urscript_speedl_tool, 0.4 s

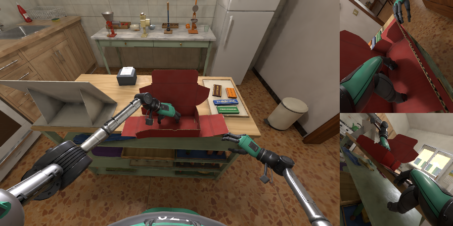R 294 599 338, -48 73 49, -52 -69 51, 54, tips 15 11 125, 24 81 126, 7 80 125, -10 40 66, -21 39 60. L -9 557 454, 0 98 18, -99 2 -12, 81, tips 15 1 124, 23 -95 125, 7 -94 125, -10 -41 66, -22 -39 60. Base. Head 2 45. Camera 1394, 0 73 68, 100 0 0

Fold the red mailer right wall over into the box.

speedl(in_tool([-0.020, 0.111, -0.059, 0.15, 0.28, -0.32]), a=5) # right
rq_move(107) # right
set_thumb([0.000, 0.000, 0.000]) # right
set_index([0.000, 0.000, 0.000]) # right
set_middle([-0.003, 0.003, 0.000]) # right
set_ring([0.000, 0.000, 0.000]) # right
set_little([0.000, 0.000, 0.000]) # right
speedl(in_tool([0.000, 0.000, 0.001, 0.00, 0.00, 0.00]), a=5) # left
rq_move(80) # left
set_thumb([0.000, 0.000, 0.000]) # left
set_index([-0.001, 0.002, -0.002]) # left
set_middle([0.000, 0.000, 0.000]) # left
set_ring([0.000, 0.000, 0.000]) # left
set_little([0.000, 0.000, 0.000]) # left
set_base([0.000, 0.000, 0.000])
set_head([0.00, 0.00])
